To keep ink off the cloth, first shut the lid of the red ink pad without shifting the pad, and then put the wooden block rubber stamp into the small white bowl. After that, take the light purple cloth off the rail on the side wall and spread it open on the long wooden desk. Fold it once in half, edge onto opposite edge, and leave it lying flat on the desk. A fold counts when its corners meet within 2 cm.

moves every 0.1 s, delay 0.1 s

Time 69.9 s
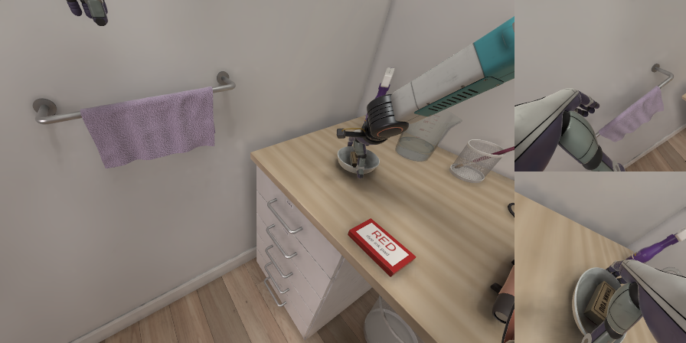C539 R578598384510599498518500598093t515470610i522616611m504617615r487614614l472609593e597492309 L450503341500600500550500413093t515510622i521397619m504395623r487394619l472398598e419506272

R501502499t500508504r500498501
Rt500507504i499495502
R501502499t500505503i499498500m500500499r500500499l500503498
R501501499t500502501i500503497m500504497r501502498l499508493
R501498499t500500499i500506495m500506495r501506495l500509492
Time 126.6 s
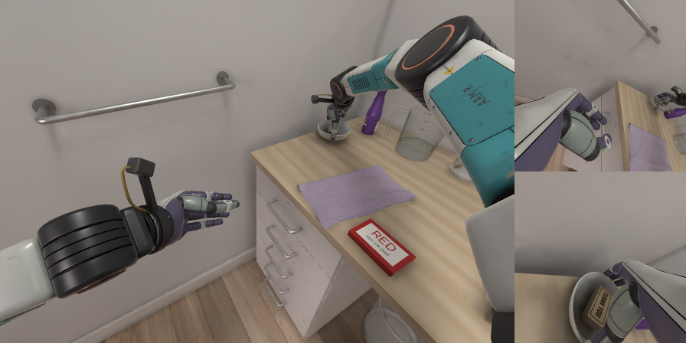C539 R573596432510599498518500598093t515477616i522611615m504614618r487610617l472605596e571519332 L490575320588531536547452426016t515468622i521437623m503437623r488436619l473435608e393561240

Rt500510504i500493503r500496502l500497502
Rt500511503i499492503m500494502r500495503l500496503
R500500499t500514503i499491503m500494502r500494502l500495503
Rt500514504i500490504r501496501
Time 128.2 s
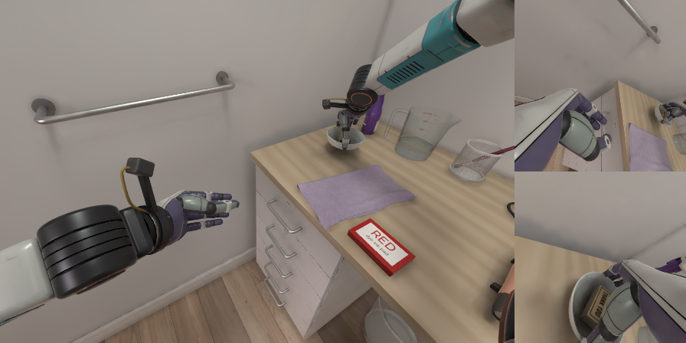C539 R574589405510599499518499598093t516483619i522609616m504611620r488608618l472600599e583493320 L490575320588531536547452426016t515468622i521437623m503437623r488436619l473435608e393561240

R502501467
R502506476
R501513488
R501514497
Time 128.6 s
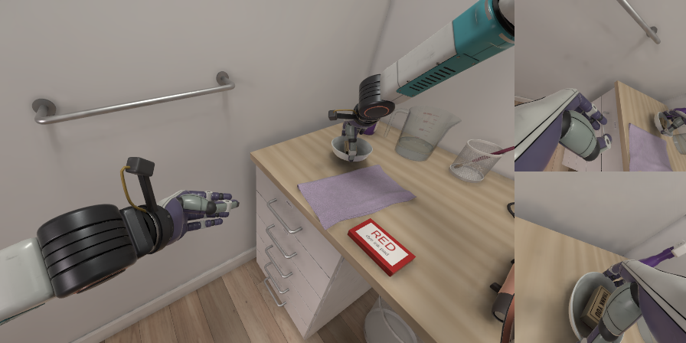C539 R575592393510599499518500598093t516483619i522609616m504611620r488608618l472600599e589488313 L490575320588531536547452426016t515468622i521437623m503437623r488436619l473435608e393561240

R500510500
R500505499
hold
hold
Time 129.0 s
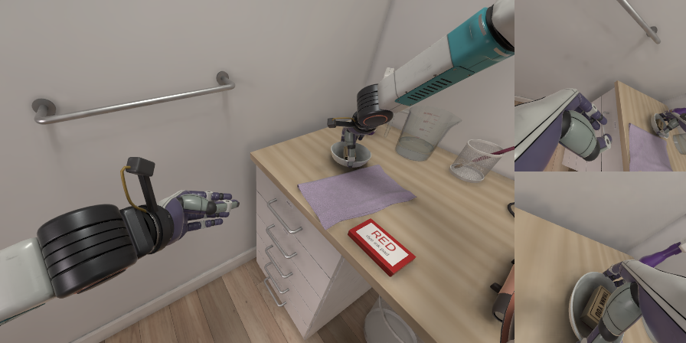C539 R575596393510599498518500598093t516483619i522609616m504611620r488608618l472600599e590491314 L490575320588531536547452426016t515468622i521437623m503437623r488436619l473435608e393561240

R500501500t496511502i499490503m500494501r501495502
Rt497505501i500496502m500497501r500498501
Rt501500500i500501500m500501500r500499500
Rt501499500r500500499l500501499
Rt500499499i500500499m500500499r500501499
Rt498499499i500500499m500501499l500502499
Rt502498498i500501498m500502498r500502499l500503499
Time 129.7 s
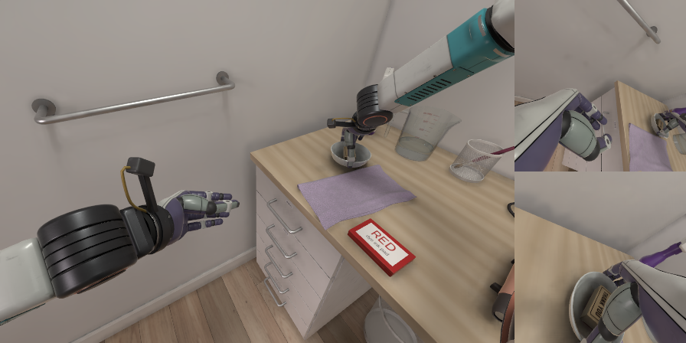C539 R575596393510599498518500598093t517481618i522612615m504613620r487610617l472601599e590491314 L490575320588531536547452426016t515468622i521437623m503437623r488436619l473435608e393561240

Rt500495497i500506495m500505496r500506497l500507495
R500499500t497492496i500508494m500507494r500510493l500510492
Rt498494497m500507495
Rt500497499m500504497l500505495
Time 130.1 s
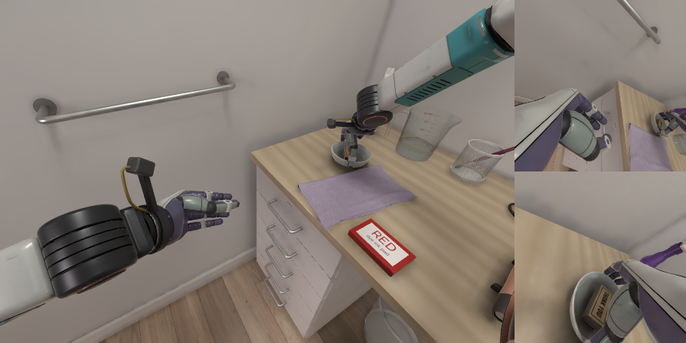C539 R575596393510599498518500598093t516476615i522617611m504618615r487616614l471608594e590492315 L490575320588531536547452426016t515468622i521437623m503437623r488436619l473435608e393561240

Rt501498499i499501499r500503498l499505495
Rt500498499i499500500m500499500r500501499
R500494499t500498499m500500499r500501499e497494499
R500486500t500499499l500501499e495488496
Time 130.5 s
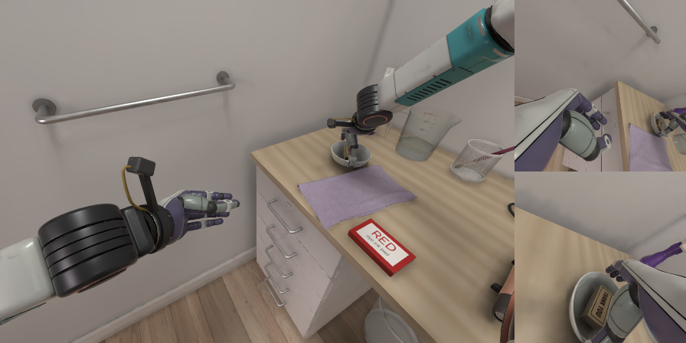C539 R575596393510599498518500598093t515474615i521620608m504621612r487621609l471615587e590491315 L490575320588531535547452426016t515468622i521437623m503437623r488436619l473435608e393561240

R499477500t500499498i500501499m500502499r500501499l500501499e495484493 L499500499
R500470499500499500500t500499499i500501500m500501500e495479489
R507470493501497502500t502499498i500501499m500501500r501501499l500501499e506479481
R515475486503494504500i500501499e520485473
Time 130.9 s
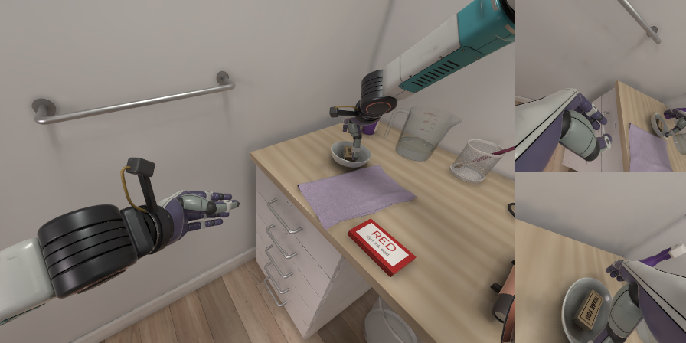C539 R575587393510599498517500598093t512474614i521620608m504622612r487622608l471617586e588484311 L490575320588531536547452426016t515468622i521437623m503437623r488436619l473435608e393561240

R524486479504490506500e532493467
R530496473505487508500
R532501471505486509500t501500498
R532502471505486509500
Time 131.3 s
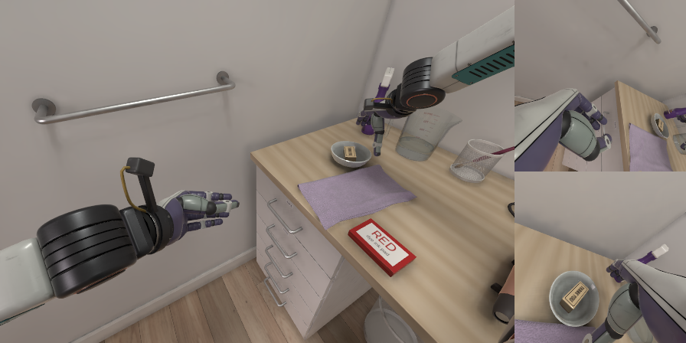C539 R585580384501600506503494600093t515472612i521621607m504623612r488623608l470617585e602481297 L490575320588531536547452426016t515468622i521437623m503437623r488436619l473435608e393561240

R532501471505487509500
R532501470505487509500
R533501471505486508500
R533502471505486508500
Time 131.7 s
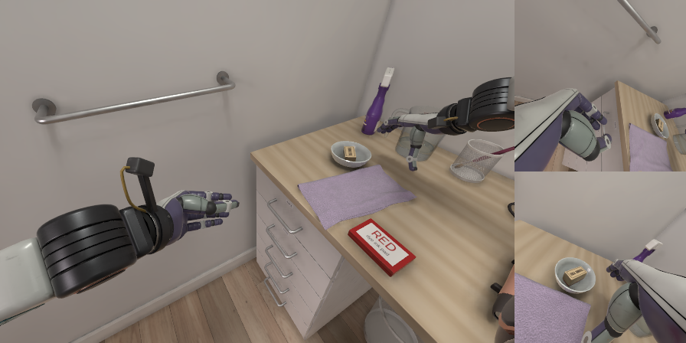C539 R598580371485598513483485597093t515472611i521621607m504623612r488623608l470617585e611482284 L490575320588531536547452426016t515468622i521437623m503437623r488436619l473435608e393561240

R532502471505487509500
R532501471505486509500
R532501472505486509500
R530502473505487509500
